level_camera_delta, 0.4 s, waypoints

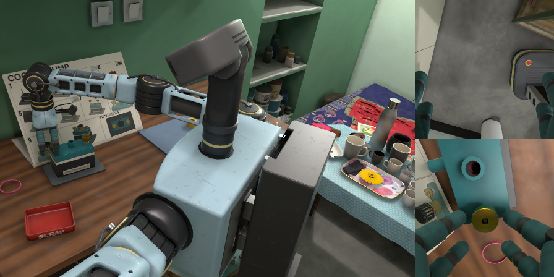R -403 697 949, 0 100 0, 42 0 -91, 37, tips 18 -26 131, 19 26 131, -19 26 131, -19 -26 131. L -400 590 313, 0 100 0, 44 0 90, 112, tips 19 66 131, 19 -66 131, -19 -66 131, -19 66 131. Base. Camera 811, 6 55 84, 99 -11 0

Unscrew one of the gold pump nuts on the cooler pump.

R500500516500601500499t500500500i500500500m500500500r500501500 L500500500 B500500500
